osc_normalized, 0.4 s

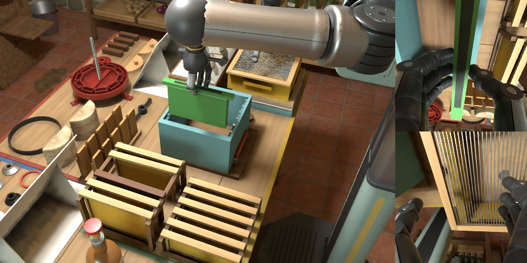R 396 -344 244, 2 18 -98, -9 -98 -18, 110, tips 0 -65 145, 23 63 147, 0 63 147, -23 63 147. L 504 70 341, 0 -6 -100, 0 100 -6, 16, tips 0 17 144, 23 -16 146, 0 -16 147, -23 -17 146. Base. Camera 135 979 1084, 27 -67 -69, -93 -37 -1

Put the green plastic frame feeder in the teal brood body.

[0.000, 0.000, 0.000, 0.000, 0.000, 0.000, -0.74, 0.000, 0.000, 0.000, 0.000, 0.000, 0.000, 0.000, 0.000, 0.000, 0.000, 0.000, 0.000, -0.002, -0.001, -0.080, 0.000, 0.000, 0.000, 0.98, 0.000, 0.007, 0.001, 0.000, -0.008, 0.005, 0.000, 0.000, 0.000, 0.000, 0.000, 0.000, 0.000, 0.000, 0.000]
